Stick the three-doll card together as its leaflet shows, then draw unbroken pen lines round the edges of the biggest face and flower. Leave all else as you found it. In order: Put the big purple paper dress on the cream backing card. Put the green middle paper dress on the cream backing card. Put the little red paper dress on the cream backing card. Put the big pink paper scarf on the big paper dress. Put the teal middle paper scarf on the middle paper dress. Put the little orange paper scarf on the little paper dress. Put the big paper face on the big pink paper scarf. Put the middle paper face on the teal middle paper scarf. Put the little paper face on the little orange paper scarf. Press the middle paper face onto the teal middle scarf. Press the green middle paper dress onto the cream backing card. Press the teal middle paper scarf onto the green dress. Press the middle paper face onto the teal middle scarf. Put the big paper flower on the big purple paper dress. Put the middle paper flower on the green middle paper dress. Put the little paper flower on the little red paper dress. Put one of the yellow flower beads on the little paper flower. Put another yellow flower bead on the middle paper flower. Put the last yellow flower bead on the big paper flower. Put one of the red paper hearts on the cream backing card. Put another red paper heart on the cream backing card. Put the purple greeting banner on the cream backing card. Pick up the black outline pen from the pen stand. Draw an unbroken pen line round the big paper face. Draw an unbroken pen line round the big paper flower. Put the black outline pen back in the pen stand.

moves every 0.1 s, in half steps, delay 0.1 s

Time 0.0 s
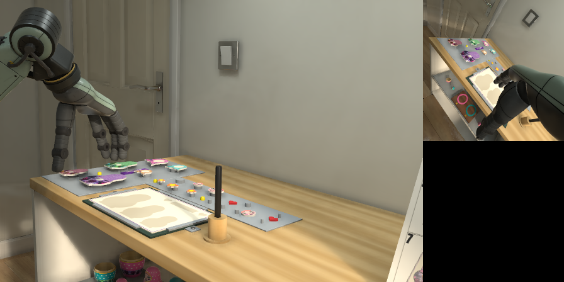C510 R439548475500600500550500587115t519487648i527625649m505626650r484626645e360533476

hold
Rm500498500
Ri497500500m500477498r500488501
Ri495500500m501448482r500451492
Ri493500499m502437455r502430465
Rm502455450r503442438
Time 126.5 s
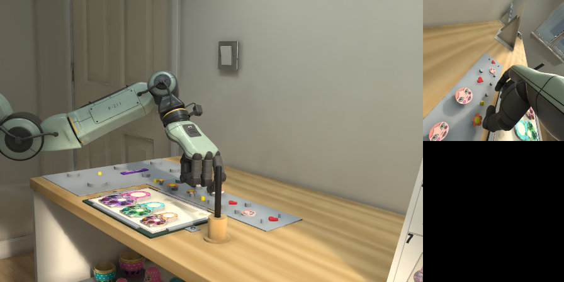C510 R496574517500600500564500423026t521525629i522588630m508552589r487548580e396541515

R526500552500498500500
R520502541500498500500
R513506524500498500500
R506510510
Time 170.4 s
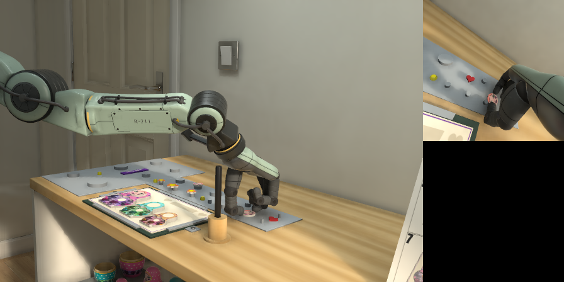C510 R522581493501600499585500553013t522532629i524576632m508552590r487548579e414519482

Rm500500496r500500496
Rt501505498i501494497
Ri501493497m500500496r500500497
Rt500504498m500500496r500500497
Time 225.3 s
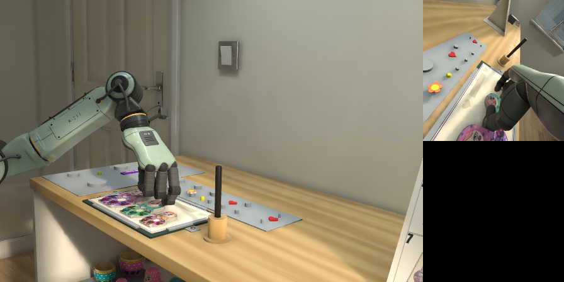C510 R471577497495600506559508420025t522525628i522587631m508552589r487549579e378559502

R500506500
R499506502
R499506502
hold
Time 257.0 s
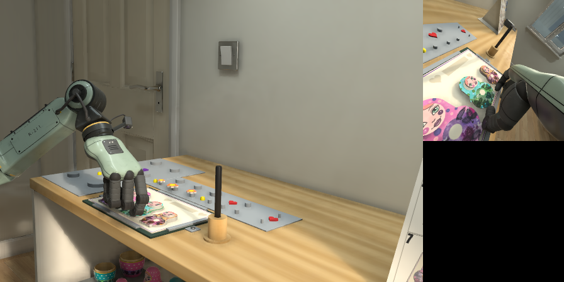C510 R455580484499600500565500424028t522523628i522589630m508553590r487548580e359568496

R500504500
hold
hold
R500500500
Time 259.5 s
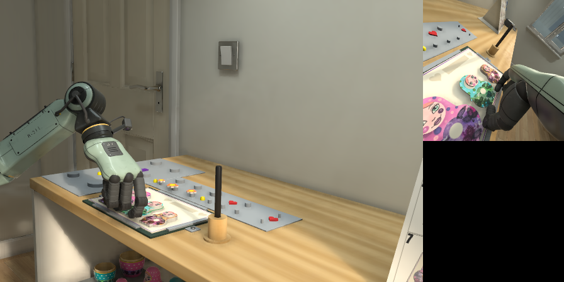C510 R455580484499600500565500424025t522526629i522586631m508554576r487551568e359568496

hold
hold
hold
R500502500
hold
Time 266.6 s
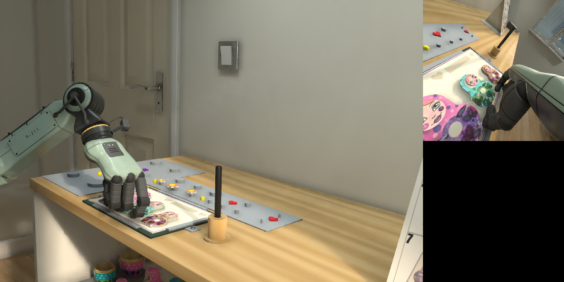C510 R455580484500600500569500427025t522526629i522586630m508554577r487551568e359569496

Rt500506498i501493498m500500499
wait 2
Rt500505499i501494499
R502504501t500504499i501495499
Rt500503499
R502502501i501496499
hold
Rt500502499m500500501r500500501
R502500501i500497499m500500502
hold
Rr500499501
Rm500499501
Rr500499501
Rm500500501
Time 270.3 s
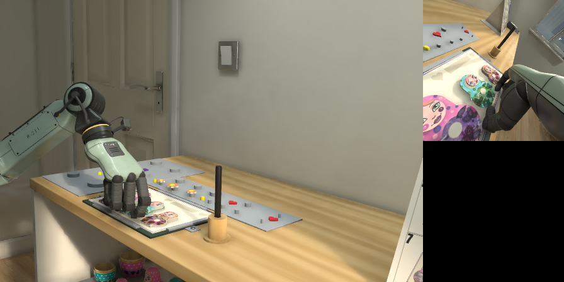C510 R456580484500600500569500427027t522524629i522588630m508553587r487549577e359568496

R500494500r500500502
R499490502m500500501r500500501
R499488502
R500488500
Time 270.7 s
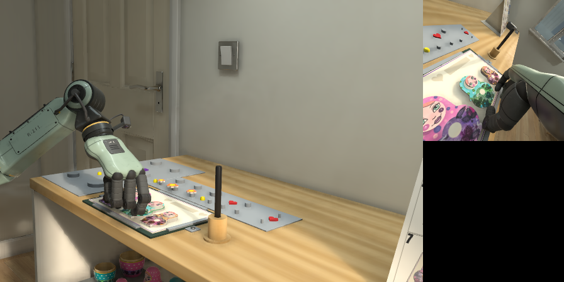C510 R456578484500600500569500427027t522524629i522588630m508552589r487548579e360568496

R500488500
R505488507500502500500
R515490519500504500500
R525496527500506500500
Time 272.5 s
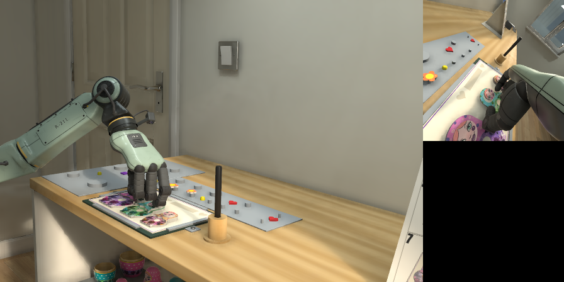C510 R466578495500600500562500422027t522524629i522588630m508552589r487548579e370563501

R500508500
R500506500
hold
hold
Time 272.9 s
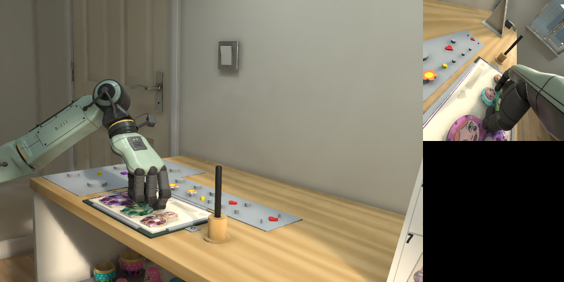C510 R466579495500600500562500421027t522524629i522588630m508552589r487548579e370563501

R500500500
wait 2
Rt500504500i500497500
Rt500506500i500495500
hold
Rt500500499i500499500
Rt500502499i500497499m500500499r500500499
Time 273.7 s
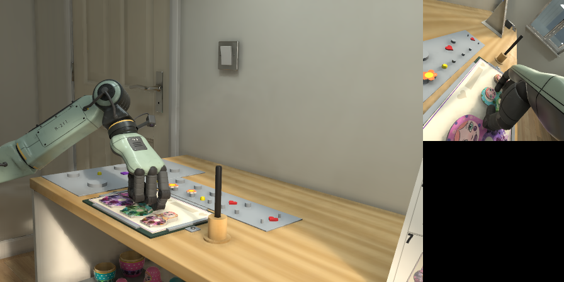C510 R466579495500600500562500421024t522526629i522585631m508552589r487548579e370563501

Rt501504498i501495498m500500496r500500496
hold
Rt501505498i501495498m500500496r500500496
Rm500500496r500500497
Rt500505499m500500496r500500497
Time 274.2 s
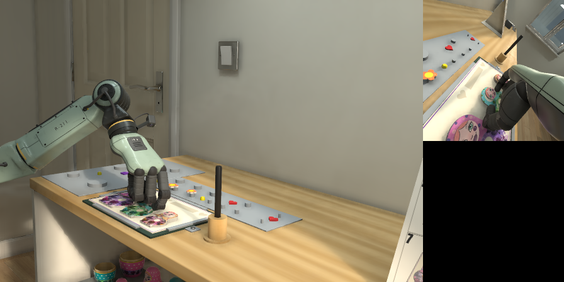C510 R466579495500600500562500422024t522526629i523586631m508553584r487548574e370563501

Rm500500496r500501497
hold
Rm500500496r500501497
hold
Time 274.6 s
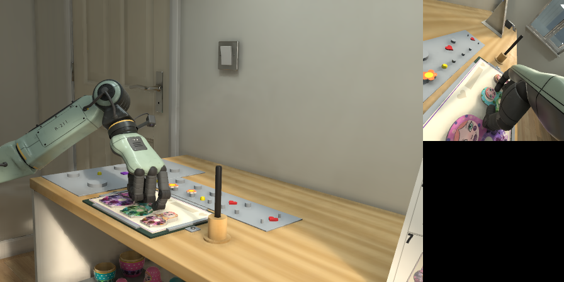C510 R466579495500600500562500421024t522526629i523586631m508553579r487550571e370563501

R500498500m500501497r500501497
hold
R500498500
Rr500501499
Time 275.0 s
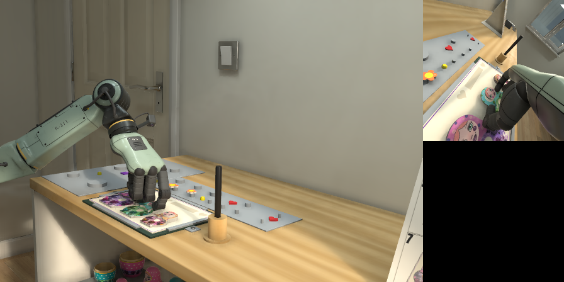C510 R466579495500600500562500421024t522526629i523585630m508554576r487551567e370563501

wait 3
R500498500
R500496500
R500494500
R500494500
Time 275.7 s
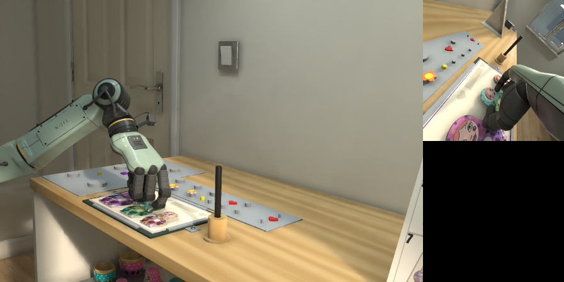C510 R466578495500600500562500421024t522526629i523585630m508554576r487551567e370563501

R503492499500496500500
R504492497500492500500
R503496495500490500500
R503502495500488500500
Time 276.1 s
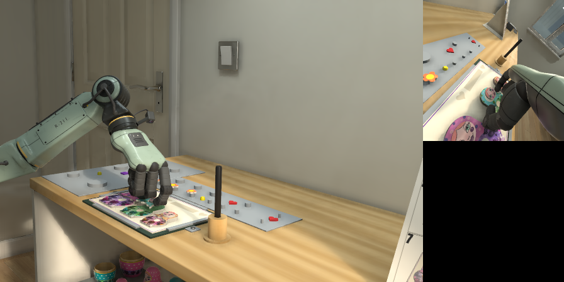C510 R467577495500600500566500425024t522526629i523585630m508554576r487551567e370563501

R501506498
R500506500
R500506500
hold
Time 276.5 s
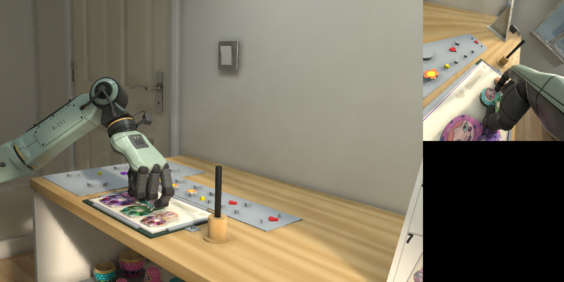C510 R467578494500600500568500427024t522526629i523585630m508554576r487551567e369564500

hold
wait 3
R497502501
hold
R500502500
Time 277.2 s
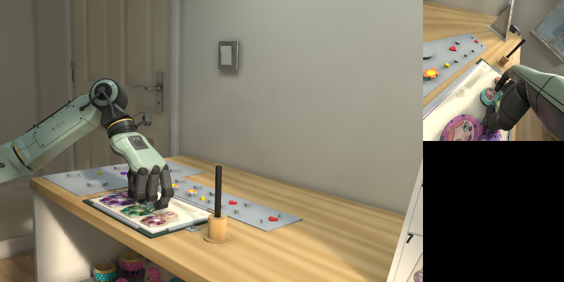C510 R467579494500600500568500427024t522526629i523585630m508554576r487551567e369564500

R500502500
R500502500
R500502500
hold
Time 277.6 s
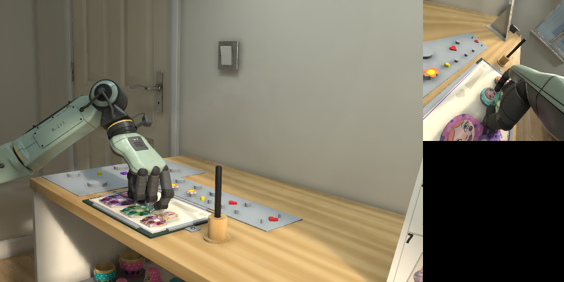C510 R467579494500600500568500427024t522526629i523585630m508554576r487551567e369564500

R500502500
R500502500
R498502499
R498504499
hold
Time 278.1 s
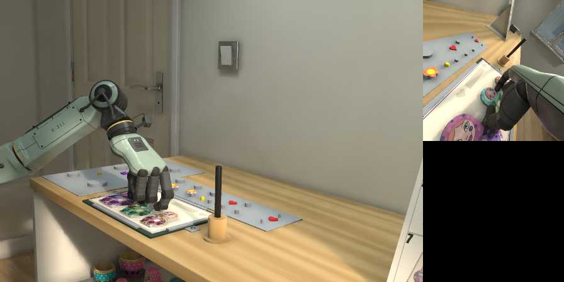C510 R467579494500600500568500427024t522526629i523586630m508554576r487551567e369564500

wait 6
Rt500504499r500500501
R500502500t499503499i500496499m500500501r500500502
Rm500500502r500499503
R500500500m500499503r500499503
R500498500t500502499i501497499m500499504r500499503
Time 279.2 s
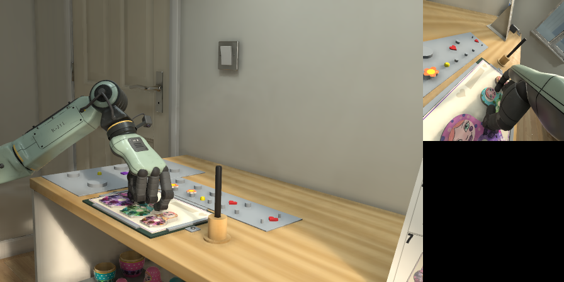C510 R467579494500600500568500427024t522526629i522586630m508553578r487551570e369564500

hold
R500498500m500500503r500499502
Ri500497499r500499502
Rm500500502
R500498500r500500501
Rm500500501r500500501
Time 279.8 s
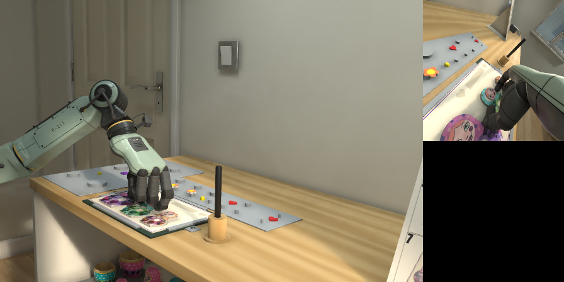C510 R467579494500600500568500427024t522526629i522586630m508553583r487549574e369564500

Rm500500501
Rt499501499i500498499
Rt500501500i500499500
R500500500t500499500i500501500m500500499r500500499
hold
Rt500498500i500502500
Ri500502500m500500503r500500503
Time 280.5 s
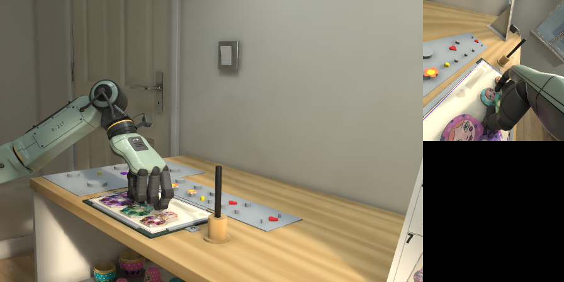C510 R467579494500600500568500427025t522525629i522587630m508553583r487549573e369564500

Rm500500505r500499504
Rm500500505r500499505
hold
Rm500500502
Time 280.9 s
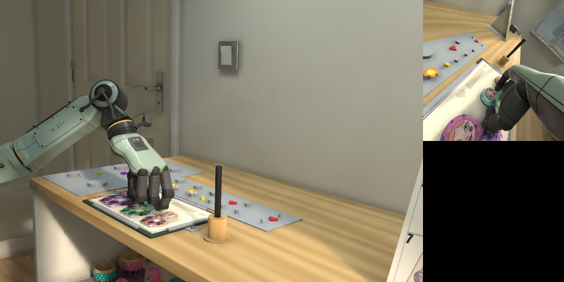C510 R467579494500600500568500427027t522524629i522588631m508552589r487548579e369564500

R500498500
R500494500r500500501
R500492500
R498490499
R498490499500498500500
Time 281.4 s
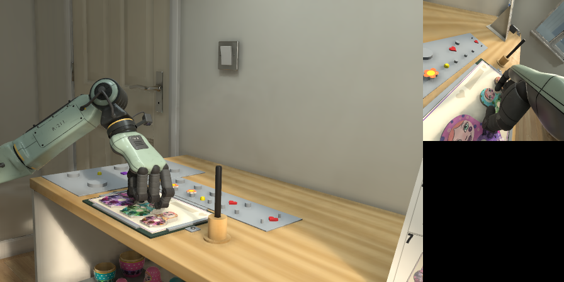C510 R467578494500600500568500427027t522524629i522588631m508552590r487548580e369564500

R501492498
R504494500500496500500
R505496503500492500500
R508498502500486500500
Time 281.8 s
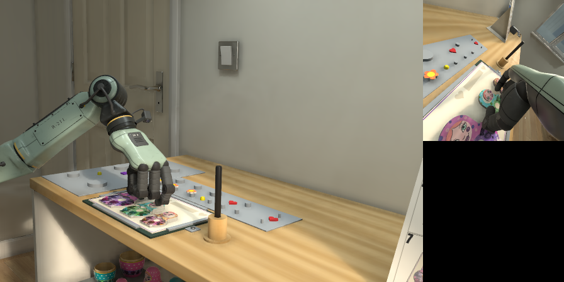C510 R467576494500600500570500429027t522524629i522588631m508552590r487548580e370563500

R510498503500482500500
R512500503500480500500
R511500501500482500500
R508500502500486500500
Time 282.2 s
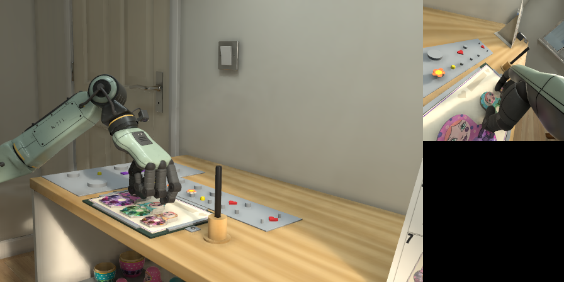C510 R469576494500600499579500439027t522524629i522588631m508552590r487548580e370563499

R505500503500490500500
R502502501500494500500
hold
hold
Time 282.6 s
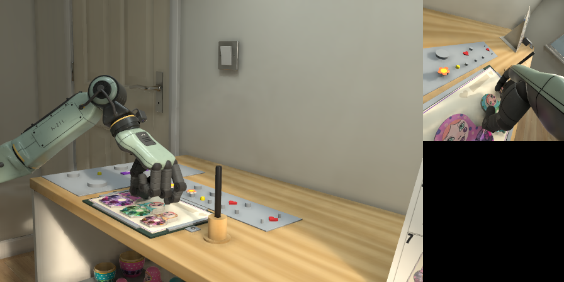C510 R470577495499600499583500445027t522524629i522588631m508552590r487548580e370564498

R500500500
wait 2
Rt500504500i500496500
R498502499t500506500i500495500
R498504499i500495500
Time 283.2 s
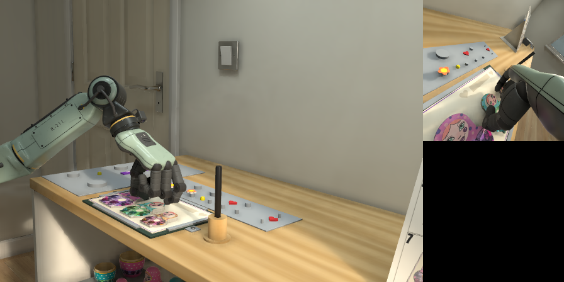C510 R470577495499600499583500444022t522527629i522585631m508552590r487548580e370564498

R498504499t500501499i500499499r500500499
R500504500t500502499i500497499m500500497r500501497
R500504500t500499500i500499500m499500500r500501500
R499504502t500499500m500500501r500500501
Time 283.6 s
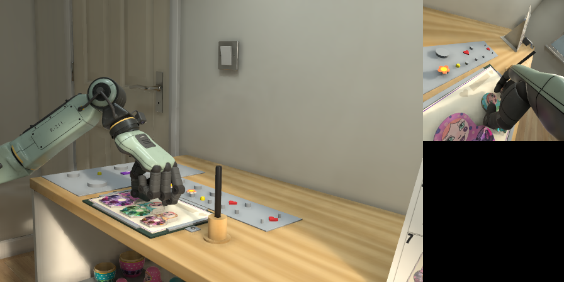C510 R470578495499600499583500444018t522530629i523582630m508552588r487549578e369564498

R499504502t500501500
Rt500501500i500501500
hold
hold
Rt500503500i500496500
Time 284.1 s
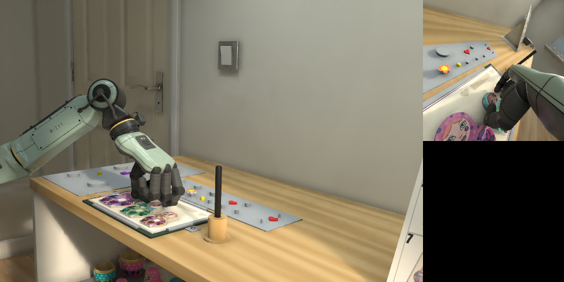C510 R470578495499600499583500444018t522530629i523583630m508552590r487548580e369564498

Rt500505500
Ri500495500
Ri500495500
Rt500497500i500499500
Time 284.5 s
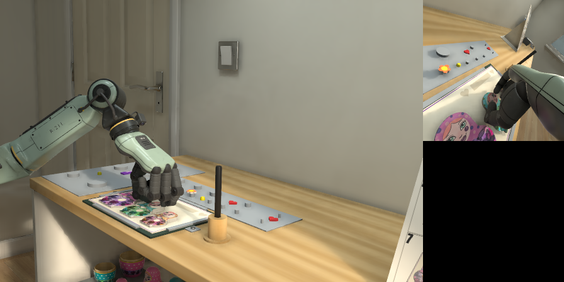C510 R470578495499600499583500444012t522534629i523578631m508552590r487548580e369564498

Rt500500499i500498499m500500498r500500499
Ri501497498m500499496r500500496
Rt501504499i501496499
Rm500500496r500500496
Rt500503499m500500496r500500497
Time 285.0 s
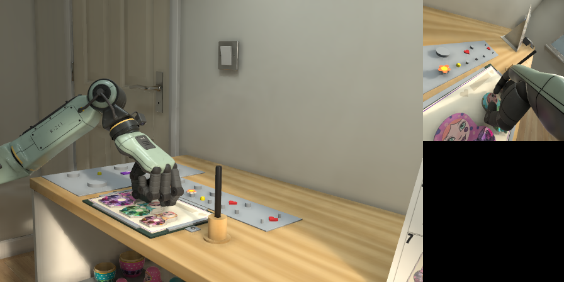C510 R470578495499600499583500444012t522533629i524578631m508552586r487549576e369564498

Rm500500496r500500497
Rm500500496r500501497
R500500500
Rm500501497r500501498
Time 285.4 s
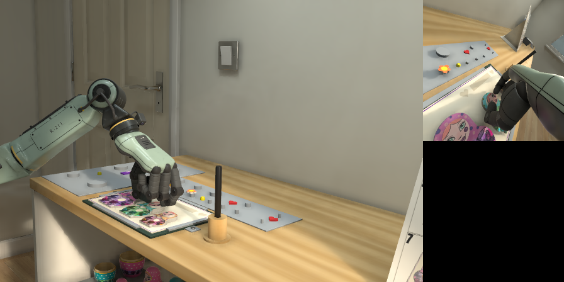C510 R470578495499600499583500444012t522533629i524578631m508552581r487549572e369564498

hold
Rm500501498r500501498
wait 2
R500498500
hold
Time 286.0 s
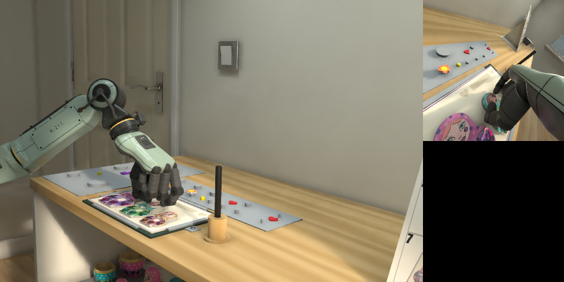C510 R470578495499600499583500444013t522533629i524578631m508553578r487551569e369564498

R500498500t500503499i500495498
Rt500503499
Rt500499501i500500501m500499512r500498511
Rt500502501i500498501
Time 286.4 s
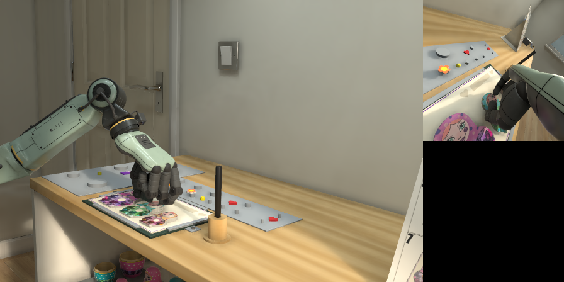C510 R470578495499600499583500444006t522538627i524572629m508553578r487550570e369564498

Rt500503501i500497501r500499508
Ri500496500
Rt500504500i501496500
Rt500504500i501495500
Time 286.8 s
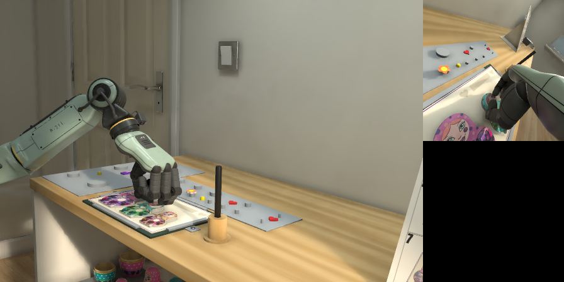C510 R470578495499600499583500444001t522540629i524570630m508552589r487549580e369564498

hold
Rt500504500i500496500
Rt500504500i500497500
Rt500498500i499506500
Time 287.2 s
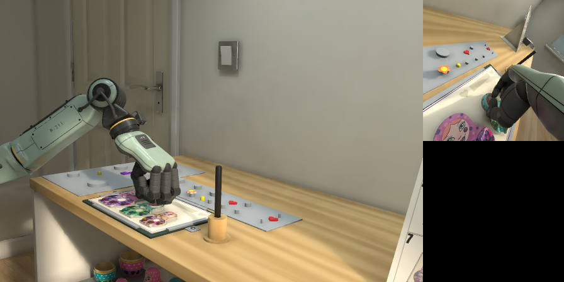C510 R470578495499600499583500444000t522545629i525564630m508552589r487549580e369564498

R500498500t500493500i499511500
R500496500t500489500i499513500
Rt500489500i499512500
R499498502i499507500
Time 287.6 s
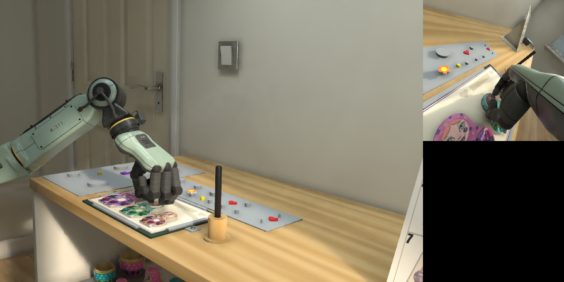C510 R470577495499600499583500444008t522537629i524576630m508552590r487549580e369564498

R498498504
R498498504
R499502502
R499504502
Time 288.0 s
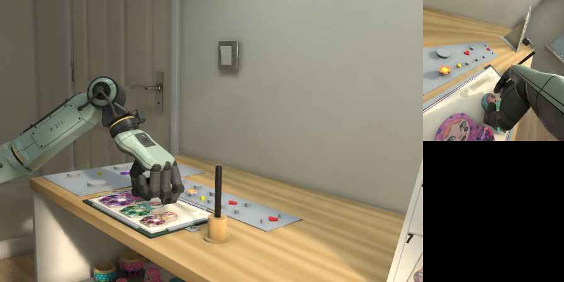C510 R470577495499600499583500444016t522532629i523581630m508552590r487549580e369564498

R498506499
R498506499
hold
R499502502
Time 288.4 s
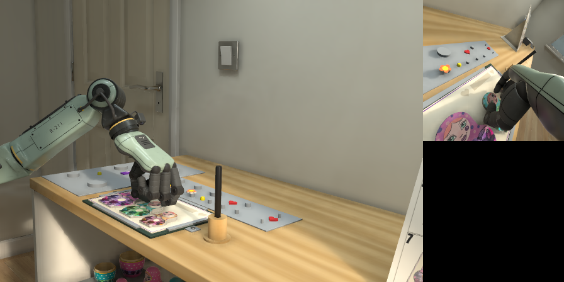C510 R470578495499600499583500444016t522532629i523581630m508552590r487549580e369564498

R500502500
hold
R500500500
hold
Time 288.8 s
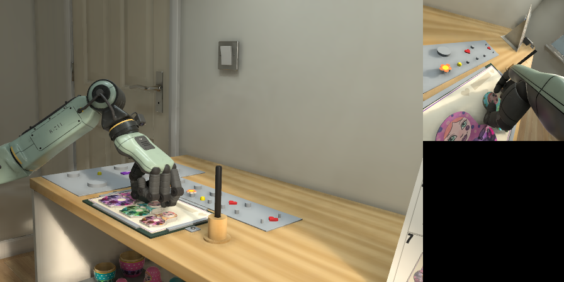C510 R470579495499600499583500444016t522532629i523581630m508552590r487549580e369564498

hold
Rt500503500i500497500
Rt500505500i500495500
hold
Rt499500500i500499500
Rt500500499i500498499m500500499r500500499
Rm500500496r500500497
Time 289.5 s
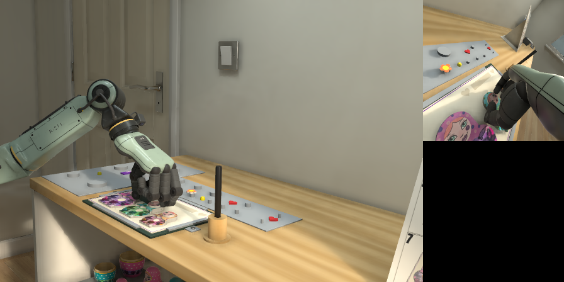C510 R470579495499600499583500444012t522534629i523578631m508552589r487549580e369564498

Rt500502499i500497499r500500496
Rm500500496r500500496
Rm500500497
Rm500500497r500501498
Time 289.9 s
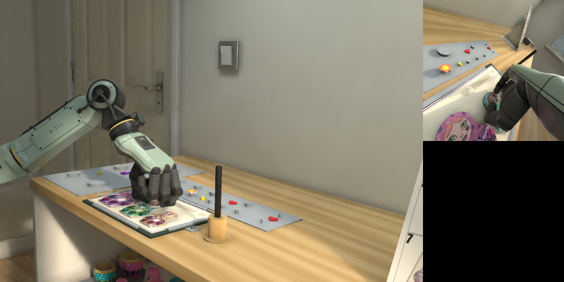C510 R470579495499600499583500444012t522534629i523578631m508552584r487549575e369564498

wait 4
R500498500
hold
hold
R499498502
hold
R500498500
hold
hold
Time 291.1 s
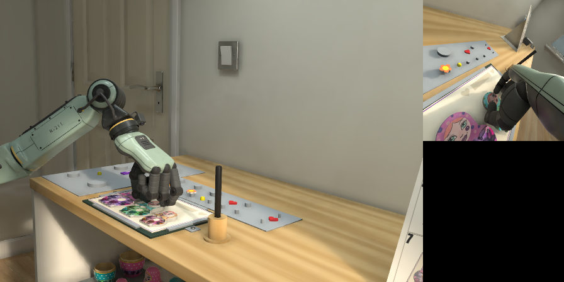C510 R470578495499600499583500444012t522534629i523578631m508552582r487550574e369564498

R499498502500502500500
R499498502500506500500t501503499i501496498m500500499r500500498
R499500502500508500500m500501498r500501497
R499500502500508500500t501504499i501495498m500501497
R499500502500508500500m500501497r500501498
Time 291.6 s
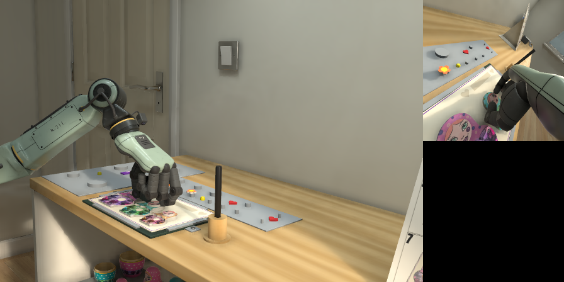C510 R470578495499600500581500441013t522534629i523578631m508553581r487550571e369564499

R499500502500508500500
R497500501498506499500
R498500499498506499500
R497500501500506500500
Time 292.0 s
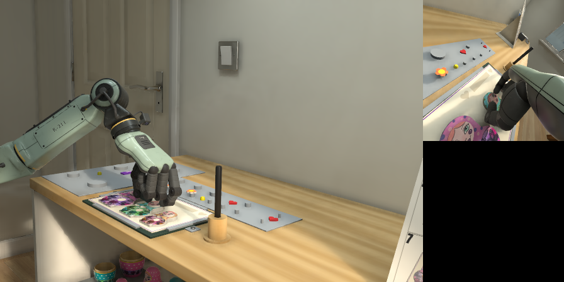C510 R470578495500600499577500437013t522534629i523578631m508554579r487551570e370564500

R497498501500506500500
hold
hold
hold
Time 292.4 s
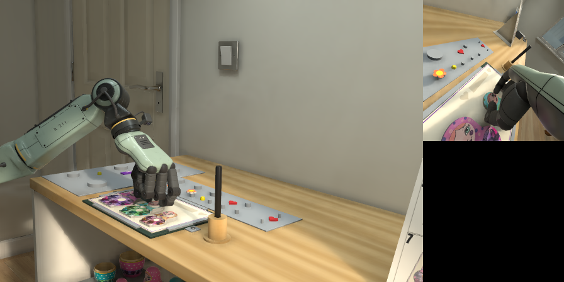C510 R470578495500600499575500434012t522534629i523578631m508554578r487551570e370563500

hold
Rt501504498i501494497
R500500500t501507497i501491496r500500499
R500500500500502500500t502508497i502490496m500500499
R500500500500504500500m500500498r500501498
R499498502500504500500
R499498502500506500500i501490496
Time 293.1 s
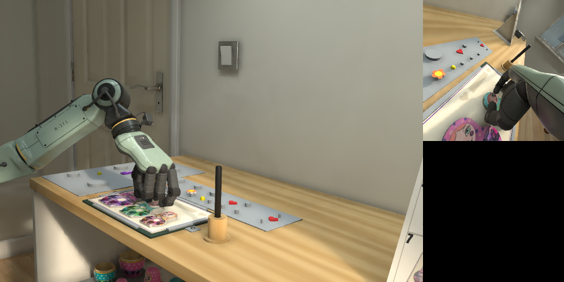C510 R470578495500600499574500432012t522534629i524578631m508554577r487552568e370563500

R499500502500508500500m500500499
R499500502500506500500
R498500504500506500500
R498500504500508500500
